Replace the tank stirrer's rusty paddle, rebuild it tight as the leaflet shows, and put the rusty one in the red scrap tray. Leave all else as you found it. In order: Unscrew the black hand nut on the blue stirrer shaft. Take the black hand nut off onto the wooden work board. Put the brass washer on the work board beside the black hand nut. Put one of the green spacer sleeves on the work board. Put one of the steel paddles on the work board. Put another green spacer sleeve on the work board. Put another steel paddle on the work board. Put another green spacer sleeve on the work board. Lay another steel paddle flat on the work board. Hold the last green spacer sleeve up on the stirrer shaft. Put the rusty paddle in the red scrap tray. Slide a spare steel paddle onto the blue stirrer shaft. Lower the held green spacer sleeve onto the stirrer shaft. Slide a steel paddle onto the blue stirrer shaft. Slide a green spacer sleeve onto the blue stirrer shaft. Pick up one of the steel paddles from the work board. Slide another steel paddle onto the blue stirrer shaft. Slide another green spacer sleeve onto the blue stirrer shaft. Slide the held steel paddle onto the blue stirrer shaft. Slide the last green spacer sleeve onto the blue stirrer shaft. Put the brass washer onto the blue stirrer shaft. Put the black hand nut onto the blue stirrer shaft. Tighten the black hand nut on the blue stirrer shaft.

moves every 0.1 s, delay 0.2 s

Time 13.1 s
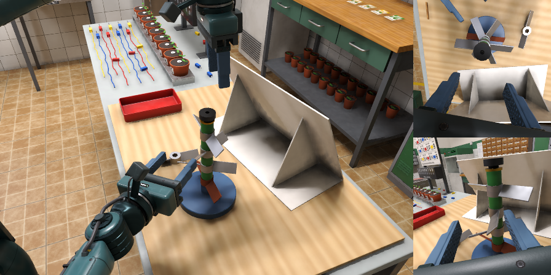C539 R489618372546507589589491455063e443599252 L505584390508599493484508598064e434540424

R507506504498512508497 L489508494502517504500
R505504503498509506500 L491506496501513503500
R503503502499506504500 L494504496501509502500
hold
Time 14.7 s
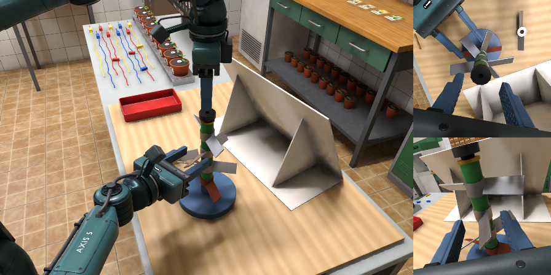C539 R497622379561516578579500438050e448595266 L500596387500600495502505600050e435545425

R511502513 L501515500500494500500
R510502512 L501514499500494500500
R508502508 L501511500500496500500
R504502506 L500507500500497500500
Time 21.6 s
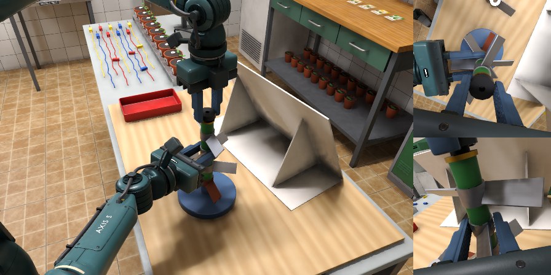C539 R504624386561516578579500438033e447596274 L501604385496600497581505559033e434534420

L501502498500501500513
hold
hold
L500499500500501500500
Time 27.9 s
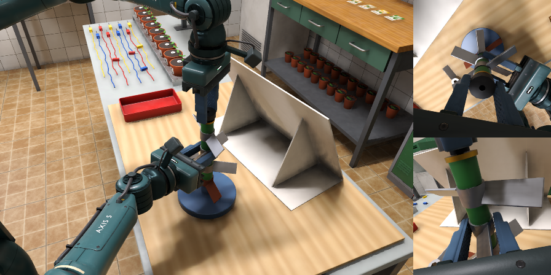C539 R504624386561516578579500438033e447596274 L497604384501600505470505405035e435542424

L502499500500448500500
L502499500500448500500e499493497
L501499500500447499500
L501499500500448499500
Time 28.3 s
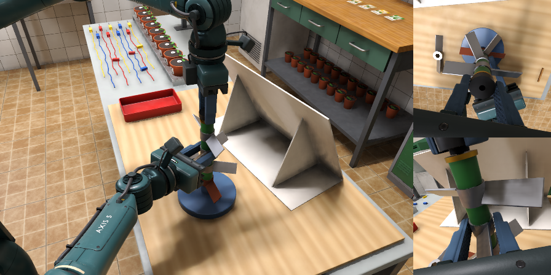C539 R504624386561516578579500438033e447596274 L498603383497600504544505410035e435540423

L501499501500448500500
L501499501500448500500
L501499501500448500500
L501499501500447500500e498491496
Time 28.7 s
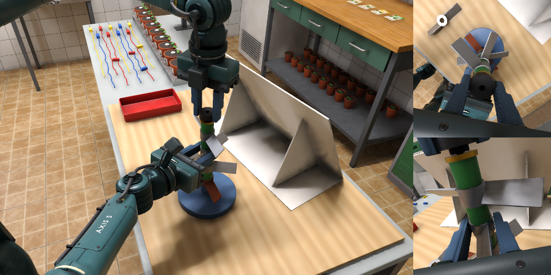C539 R504624386561516578579500439033e447596274 L500603383495600501596505473035e434538422

L501498501500447500500
L501498501500450500500
L501498501501461500500
L501498501500474500500
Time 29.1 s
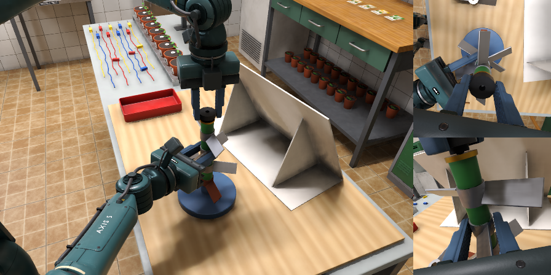C539 R504624386561516578579500439033e448596274 L501603384495600497593505537035e434535421

L501498501500487500500
hold
L501498501500499500500
hold
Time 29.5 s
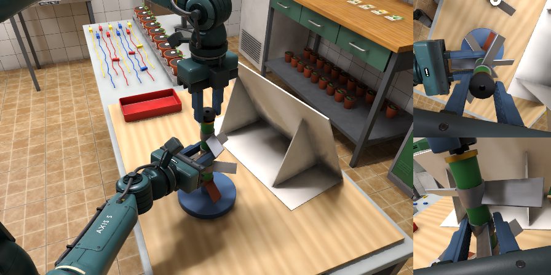C539 R504624386561516578579500439033e448596274 L501603384496600497581505558035e434534420

hold
L501498501500501500514
L501498501500501500511
hold
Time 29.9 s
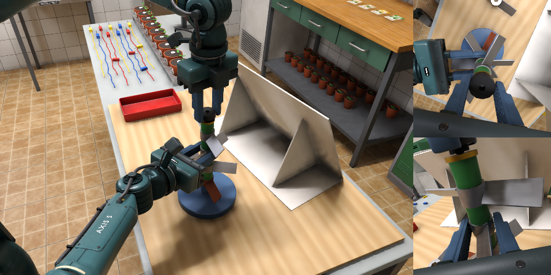C539 R504624386561516578579500439033e448596274 L501603384496600497581505558035e434534420

L499500500500500500500
L499501499500501500500
L500501500500508500500
L501501500500516500500
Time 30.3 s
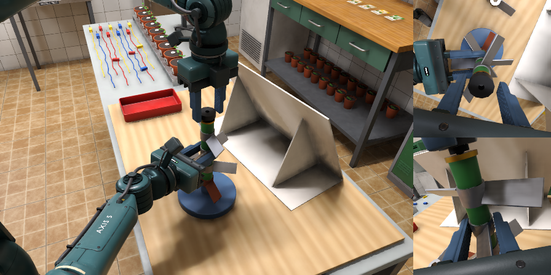C539 R504624386561516578579500438033e448596274 L501603385496600497582505557046e434534420

L501501500500522500500
L501501500500527500500
L500501500500537500500
L499500500500548500500
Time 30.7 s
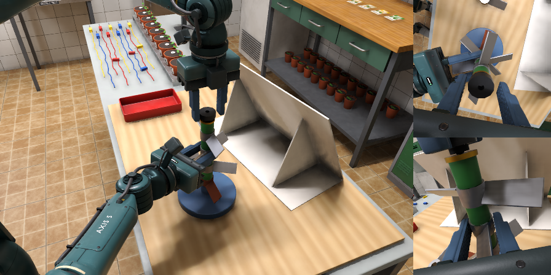C539 R504624386561516578579500438033e448596274 L501603384496600498595505531046e434536421

L499500500500553500500
L500500500500554500500
L501500500500554500500e501503501
L501500499500555500500
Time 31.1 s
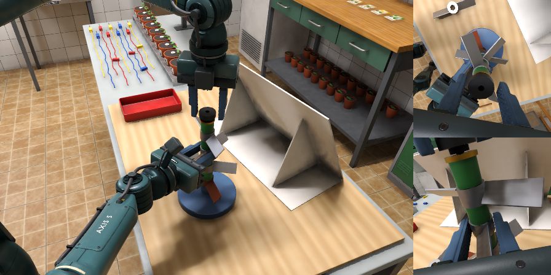C539 R504624386561516578579500438033e448596274 L500603383495600501592505460046e434539422

L500501499500555500500
L500501500500555500500
L500500501500555499500
L499500500500554500500
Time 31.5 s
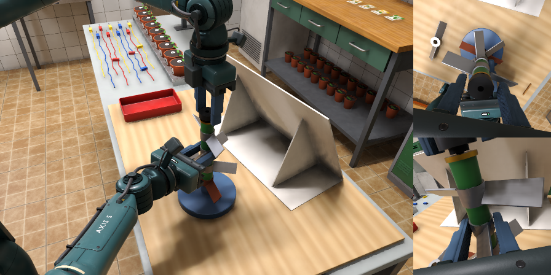C539 R504624386561516578579500438033e447596274 L498603383497600504536505407046e435541423

L499500500500554500500
L500499500500555500500
L500500501500555500500e500502501
L501500501500554500500
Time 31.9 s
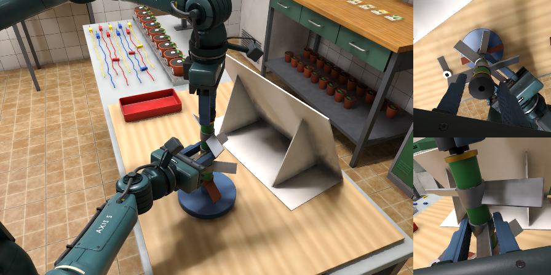C539 R504624386561516578579500438033e447596274 L497603384502600505459505409046e435543424

L501500500500554500500
L500500500500555500500
L500500500500555500500
L500500500500555500500
